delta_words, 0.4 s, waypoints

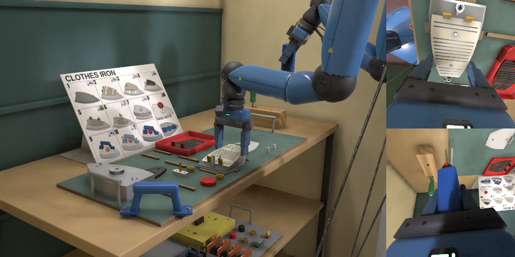R 340 138 1528, -45 86 22, -44 0 -90, 46. L 118 375 1186, 0 100 0, -77 0 64, 82. Base. Camera 427, 0 26 97, 100 -1 0

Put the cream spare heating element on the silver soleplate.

R up 1 near 1 close 10 L down 11 near 2 tipaway 0 close 10 B500500500
